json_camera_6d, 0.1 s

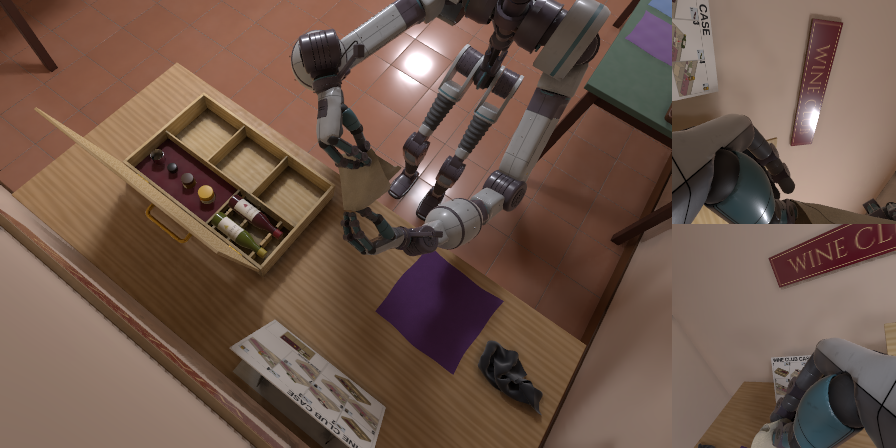R 62 -148 995, 64 62 46, -49 78 -38, 0, tips 19 44 154, 30 60 154, 6 61 154. L 51 -25 1112, -59 -71 -40, 61 -71 36, 8, tips 21 -44 153, 30 -72 154, 6 -73 155. Base. Camera 2197, 8 -40 -91
{"right": {"position": [0.062, -0.148, 0.995], "rotation": [0.596, -0.017, -0.802, -0.490, 0.784, -0.381], "gripper": 0.000, "thumb": [0.019, 0.044, 0.154], "index": [0.030, 0.060, 0.154], "middle": [0.006, 0.061, 0.154]}, "left": {"position": [0.051, -0.025, 1.112], "rotation": [0.536, 0.032, -0.844, 0.608, -0.707, 0.360], "gripper": 0.008, "thumb": [0.021, -0.044, 0.153], "index": [0.030, -0.072, 0.154], "middle": [0.006, -0.073, 0.155]}, "base": [0.000, 0.000, 0.000]}

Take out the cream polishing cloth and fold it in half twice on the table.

{"right": {"position": [0.062, -0.148, 0.995], "rotation": [0.596, -0.017, -0.803, -0.490, 0.784, -0.380], "gripper": 0.000, "thumb": [0.022, 0.062, 0.148], "index": [0.029, 0.052, 0.151], "middle": [0.007, 0.057, 0.152]}, "left": {"position": [0.051, -0.025, 1.112], "rotation": [0.536, 0.032, -0.843, 0.609, -0.707, 0.360], "gripper": 0.008, "thumb": [0.021, -0.044, 0.153], "index": [0.030, -0.073, 0.154], "middle": [0.006, -0.072, 0.154]}, "base": [0.000, 0.000, 0.000]}
